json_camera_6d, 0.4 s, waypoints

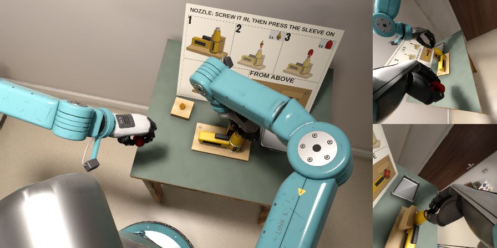R 145 15 866, -1 36 93, 83 52 -19, 14, tips 15 32 124, 24 62 125, 7 61 125. L -120 39 837, 0 36 93, -93 35 -14, 20, tips 15 -28 124, 23 -63 125, 7 -62 125. Base. Camera 975, 0 -36 -93
{"right": {"position": [0.145, 0.015, 0.866], "rotation": [0.555, -0.775, 0.302, 0.832, 0.520, -0.195], "gripper": 0.014, "thumb": [0.015, 0.032, 0.124], "index": [0.024, 0.062, 0.125], "middle": [0.007, 0.061, 0.125]}, "left": {"position": [-0.120, 0.039, 0.837], "rotation": [0.372, 0.867, -0.332, -0.928, 0.346, -0.136], "gripper": 0.020, "thumb": [0.015, -0.028, 0.124], "index": [0.023, -0.063, 0.125], "middle": [0.007, -0.062, 0.125]}, "base": [0.000, 0.000, 0.000]}

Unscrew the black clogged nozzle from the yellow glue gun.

{"right": {"position": [0.145, 0.015, 0.866], "rotation": [0.194, -0.914, 0.355, 0.981, 0.183, -0.066], "gripper": 0.013, "thumb": [0.015, 0.030, 0.124], "index": [0.024, 0.056, 0.125], "middle": [0.007, 0.061, 0.125]}, "left": {"position": [-0.120, 0.039, 0.837], "rotation": [0.372, 0.867, -0.332, -0.928, 0.346, -0.136], "gripper": 0.004, "thumb": [0.017, -0.048, 0.118], "index": [0.022, -0.053, 0.122], "middle": [0.006, -0.055, 0.122]}, "base": [0.000, 0.000, 0.000]}
